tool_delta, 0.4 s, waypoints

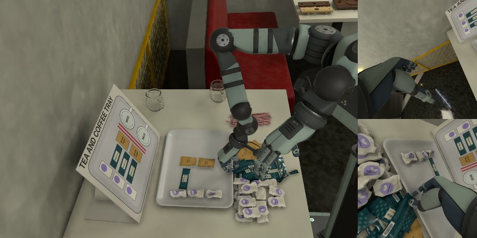R 113 1041 882, 22 97 4, -96 23 -17, 5, tips 13 27 104, 13 52 105, 5 37 62, -9 34 55. L 165 608 530, 0 100 0, 91 0 42, 81, tips 13 10 103, 18 -89 104, 3 -89 105, -11 -90 102. Base. Camera 1065, -5 66 75, 100 7 0

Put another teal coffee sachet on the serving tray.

R500497500486500500495t501507498i501493498m500500497r500500497 L500500500500500500500 B500500500
